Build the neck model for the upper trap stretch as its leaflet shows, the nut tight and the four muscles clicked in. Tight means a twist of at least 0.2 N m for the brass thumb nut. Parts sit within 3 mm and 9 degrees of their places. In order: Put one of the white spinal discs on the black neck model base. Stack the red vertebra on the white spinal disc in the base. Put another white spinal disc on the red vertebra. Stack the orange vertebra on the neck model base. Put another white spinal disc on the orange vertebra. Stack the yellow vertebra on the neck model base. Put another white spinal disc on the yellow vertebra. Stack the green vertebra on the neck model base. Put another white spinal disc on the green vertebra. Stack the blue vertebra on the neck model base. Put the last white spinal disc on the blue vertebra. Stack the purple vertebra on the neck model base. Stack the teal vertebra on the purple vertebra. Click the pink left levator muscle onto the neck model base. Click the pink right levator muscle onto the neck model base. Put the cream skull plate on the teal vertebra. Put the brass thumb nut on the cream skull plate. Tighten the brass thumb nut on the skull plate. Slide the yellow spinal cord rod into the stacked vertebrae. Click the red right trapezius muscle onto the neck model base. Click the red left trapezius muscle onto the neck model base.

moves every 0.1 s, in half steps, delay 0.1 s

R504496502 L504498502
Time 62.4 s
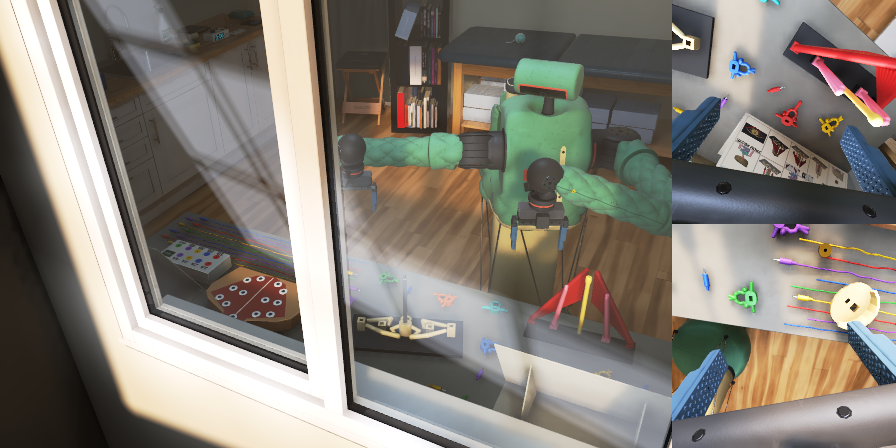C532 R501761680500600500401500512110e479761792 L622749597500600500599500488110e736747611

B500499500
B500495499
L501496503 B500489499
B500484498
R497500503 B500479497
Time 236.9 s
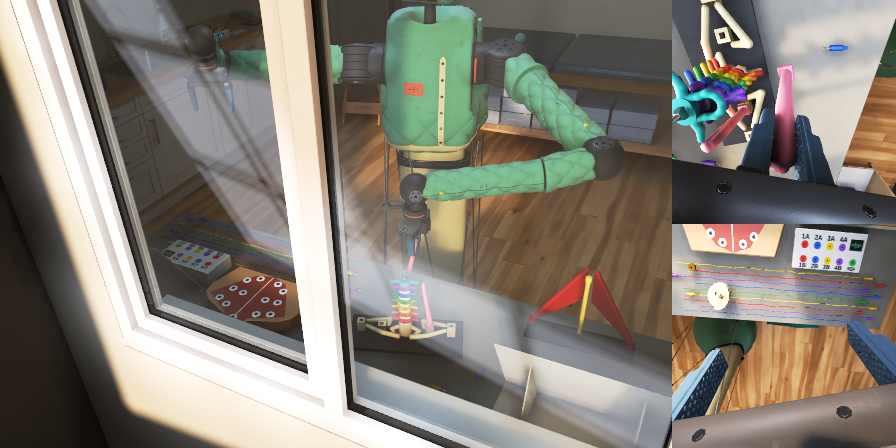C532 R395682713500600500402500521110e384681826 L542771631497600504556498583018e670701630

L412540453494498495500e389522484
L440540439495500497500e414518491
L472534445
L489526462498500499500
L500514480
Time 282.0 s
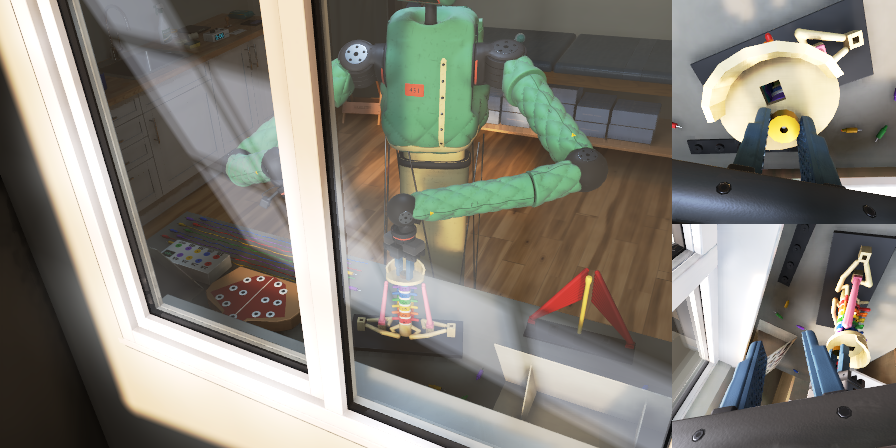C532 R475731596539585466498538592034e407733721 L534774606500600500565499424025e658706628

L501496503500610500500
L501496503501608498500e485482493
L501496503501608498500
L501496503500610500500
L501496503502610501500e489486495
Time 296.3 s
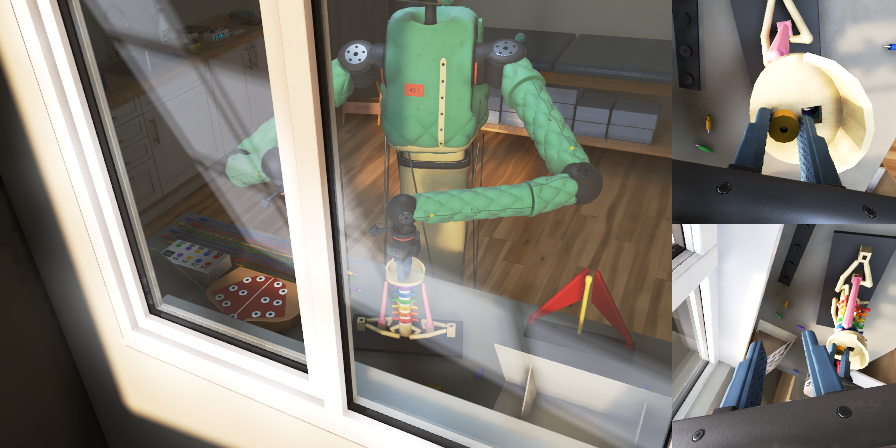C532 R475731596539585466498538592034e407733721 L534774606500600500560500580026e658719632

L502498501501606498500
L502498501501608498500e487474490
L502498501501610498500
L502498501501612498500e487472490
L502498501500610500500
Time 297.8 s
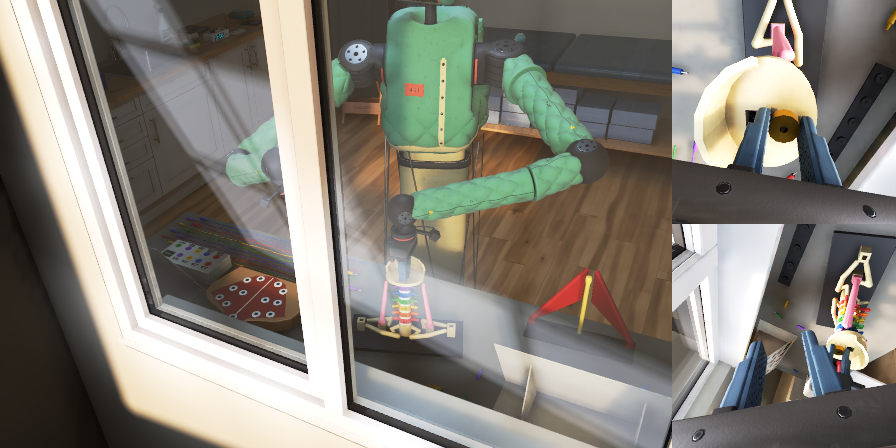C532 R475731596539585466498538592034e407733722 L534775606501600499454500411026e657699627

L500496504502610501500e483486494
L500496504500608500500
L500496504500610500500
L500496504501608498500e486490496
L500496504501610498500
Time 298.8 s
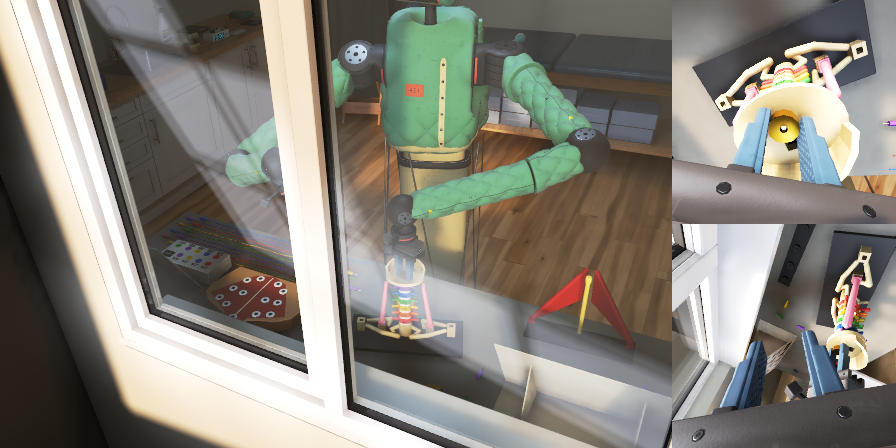C532 R475730596539585466498538592034e407733722 L534775606500600499435501576026e656690625

L501496503500524500500
hold
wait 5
L503496503500500500515
L503496503500500500509
hold
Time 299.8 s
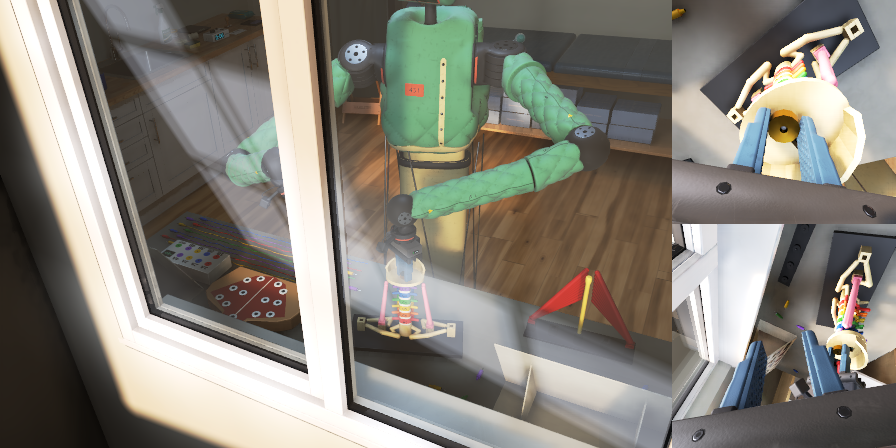C532 R475730596539585466498538592034e407733722 L534775606501600500450501587026e655688625

L503498503500498500500
L502498501500492500500
L502498501500466500500
L502496501500434500500
L504496502500408500500
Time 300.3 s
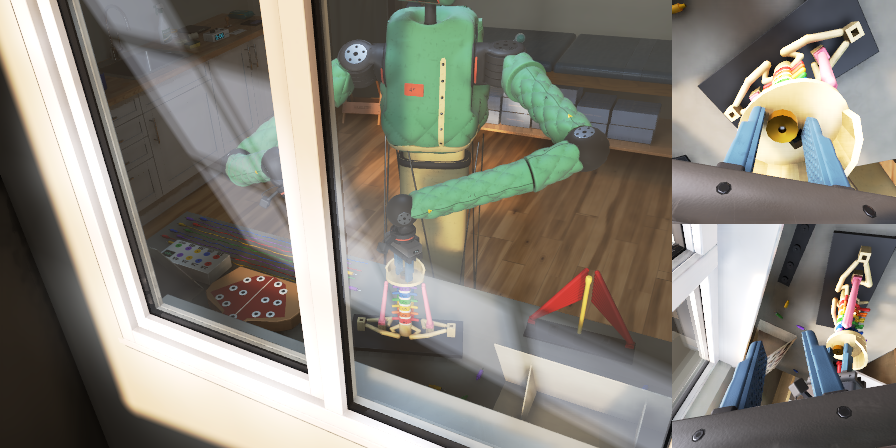C532 R475730596539585466498538592034e407733721 L533775606501600500447501585035e655689625

L504498502499396502500e493520501
L504498502497390501500
L504496502498392499500
L501498503500392500500e490526502
L501498503499392502500
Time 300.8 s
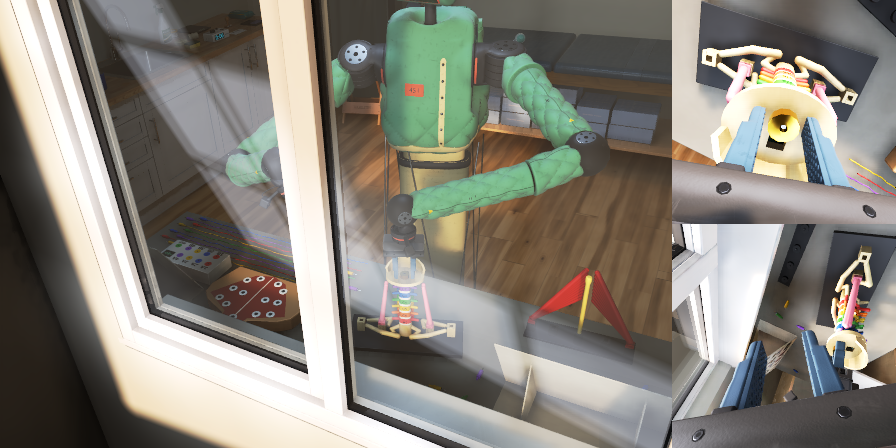C532 R475730596539585466498538592034e407733721 L534775606501600499400501503035e656693625

L501498503500390500500e490524502
L504498502500390500500
L502496501499390502500e488520501
L503498503499390502500
L503498503500392500500
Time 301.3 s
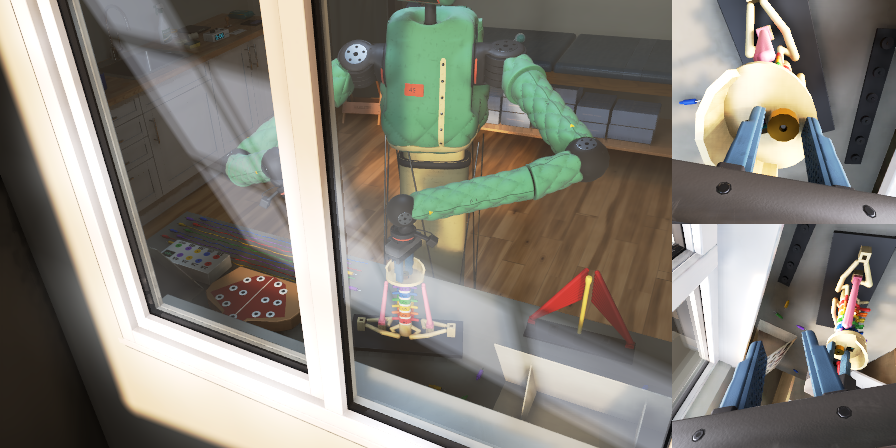C532 R475731596539585466498538592034e407733721 L534775606500600500443500418035e657698626

L504498502500392500500e488528503
L502496501498392499500
L501498503500390500500
L501498503499392502500e489526504
L504496502499392502500
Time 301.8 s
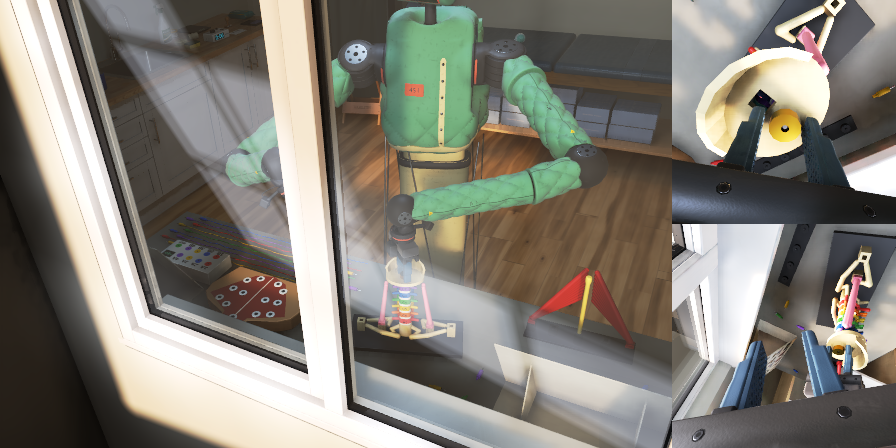C532 R475730596539585466498538592034e407733721 L533775606501600500539500408035e657704628

L504496502500390500500
L504498502500390500500e489530506
L502498501498390499500
L501498503498392499500e489528506
L501498503499392502500
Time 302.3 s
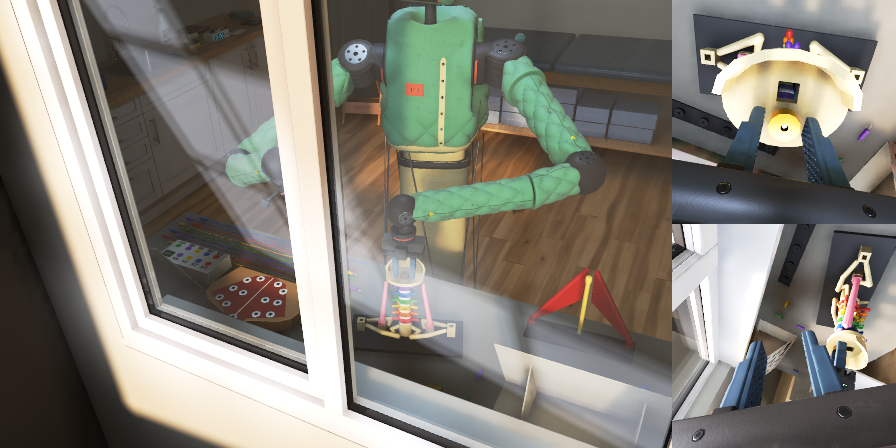C532 R475730596539585466498538592034e407733722 L534775606501600500598499482035e658709629

L502496501499392502500e492530507
L504498502499388502500
L503496503500390500500
L503498503500402500500e488530508
L502498501498418499500
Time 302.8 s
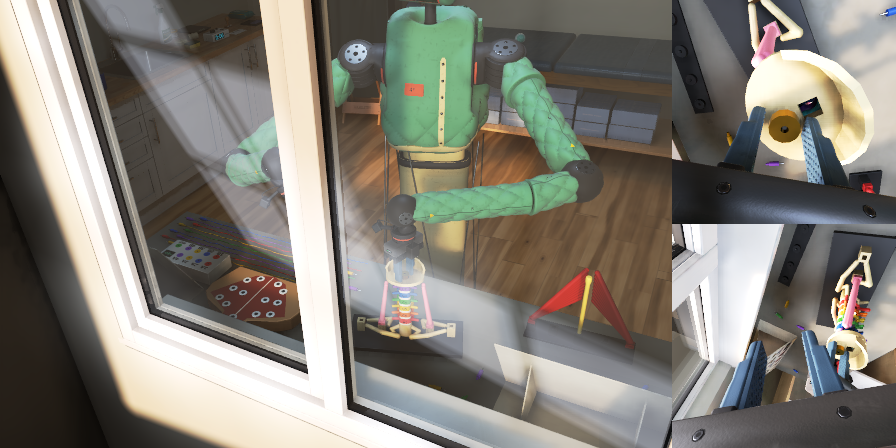C532 R475730596539585466498538592034e407733721 L534775606500600500568500573035e658718632

L502498501498448499500
L503498503
hold
L504496502499500502465
hold
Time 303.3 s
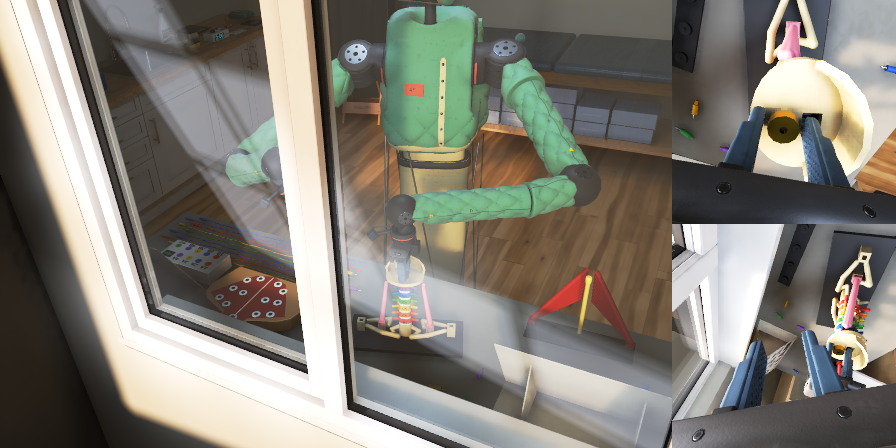C532 R475730596539585466498538592034e407733721 L534775606501600500535500594035e657720633

hold
hold
hold
hold
L501498503500506500500
L501498503500534500500
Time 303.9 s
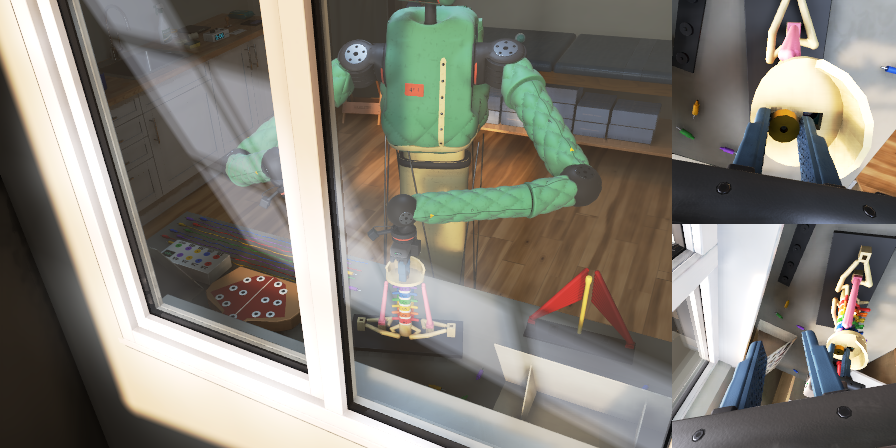C532 R475730596539585466498538592034e407733721 L534775606500600500535500594026e658720633

L501498503500566500500e489480491
L501498503501590498500
L501498503501606498500
L501498503501610498500e490474489
L502498501500610500500
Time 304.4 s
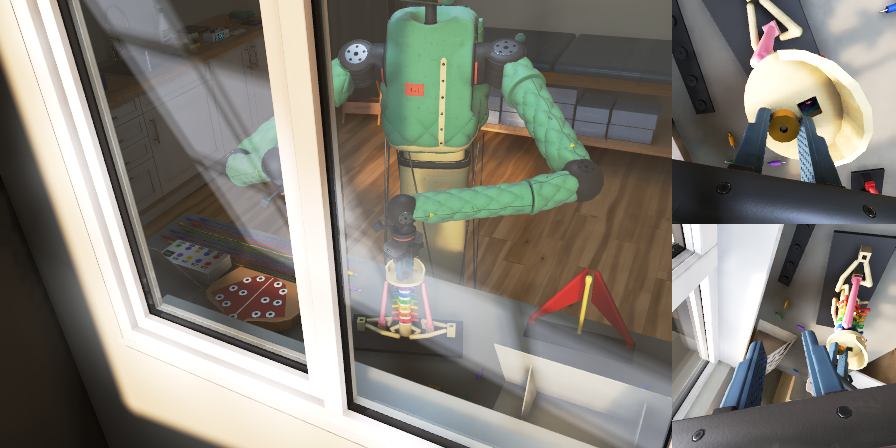C532 R475730596539585466498538592034e407733721 L534775606501600499583500556026e658715631

L502498501501610498500
L502498501501610498500e486478491
L501498503501610498500
L501496503501610498500e484476491
L501496503501612498500
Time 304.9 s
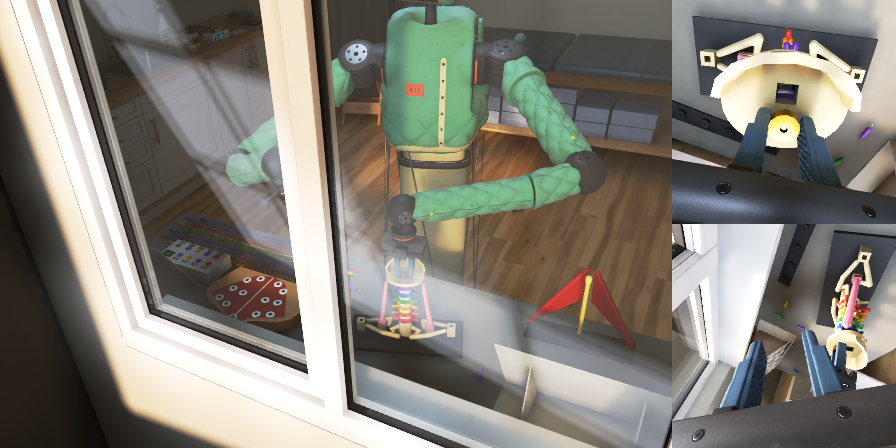C532 R475730596539585466498538592034e407733721 L534775606500600499592499462026e658708629

L501496503501612498500e486476491
L501496503500610500500
L501496503500610500500
L501496503500610500500e485482493
L501496503500610500500
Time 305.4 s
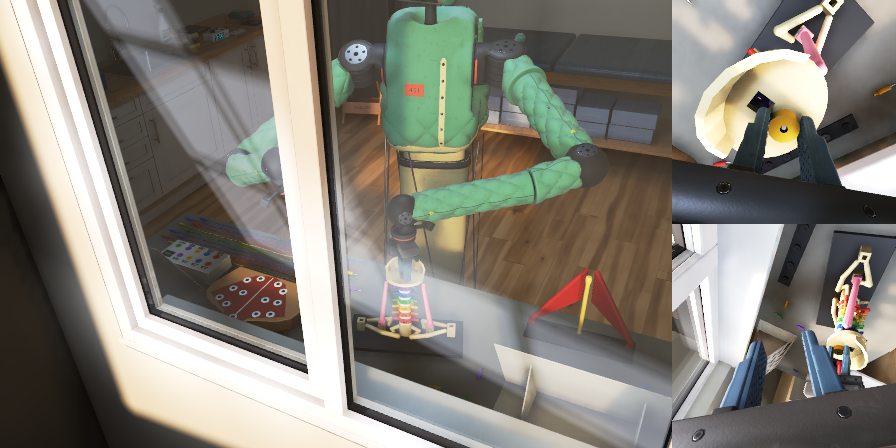C532 R475730596539585466498538592034e407733722 L534775606501600500527499404026e658702627

L501496503500610500500
L501496503500610500500e487482494
L501496503500610500500
L502496501501608498500
L502496501501584498500
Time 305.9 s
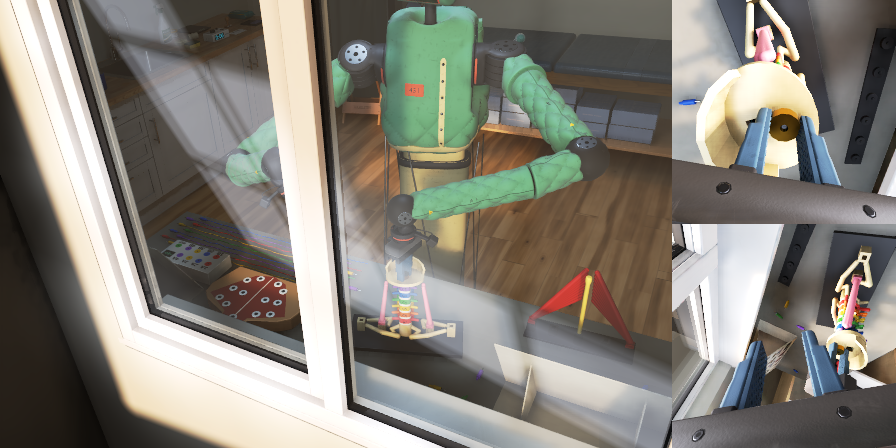C532 R475730596539585466498538592034e407733721 L534775606500600499428500431024e657696626

L502496501500556500500
L504498502500500500500
hold
hold
hold
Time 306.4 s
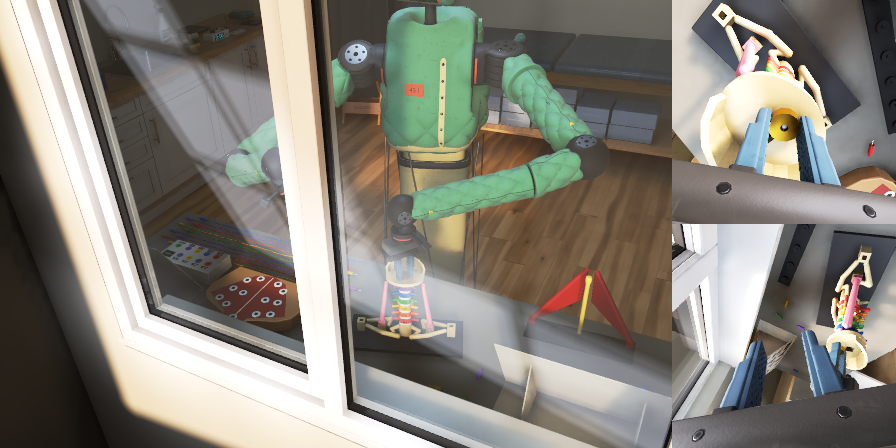C532 R475730596539585466498538592034e407733721 L534775606501600500409500459024e657696626

hold
hold
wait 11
L502498501500498500515
L502498501500498500514
hold
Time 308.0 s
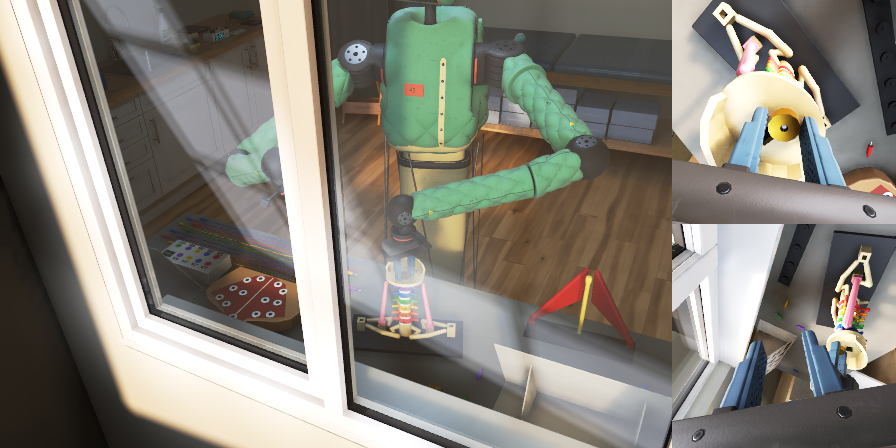C532 R475730596539585466498538592034e407733721 L534775606501600500410500457030e657696626

L503496503
L503492503
L503478503
L504466502
L512462497
L525466494e509486500
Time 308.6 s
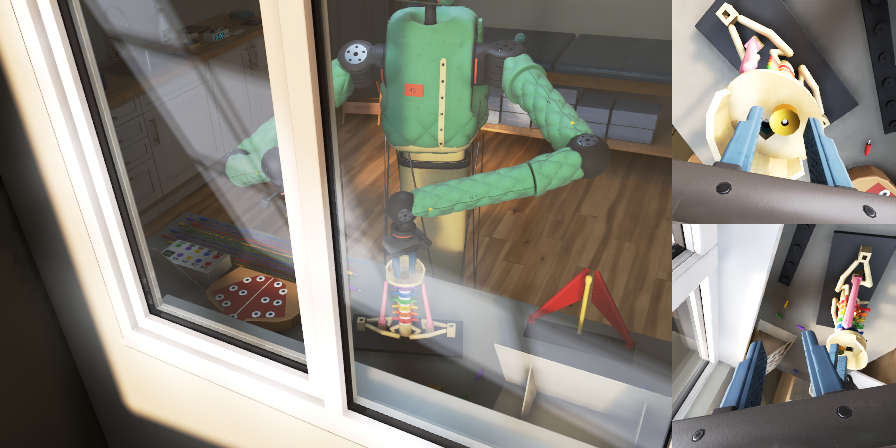C532 R475730596539585466498538592034e407733721 L534771606501600500410500457038e657694626

L541472492e527484504
L557476491499502502506
L572478491499504502500
L588480490501506503500
L606482489501508503500e584494528
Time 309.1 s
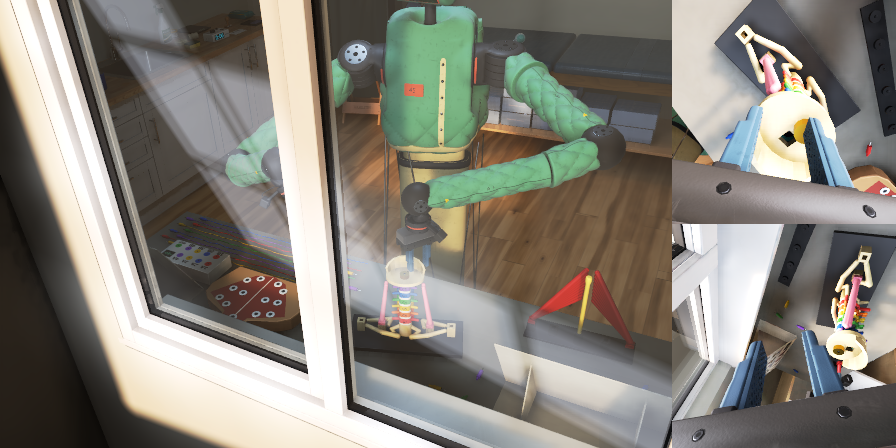C532 R475730596539585466498538592034e407733721 L545765604500600499409499458044e669690628

L619484491501508503500e596490535
L626488490500510504500e603488543
L626492490500512504500
L627492488499512502500
L627494488500512500500
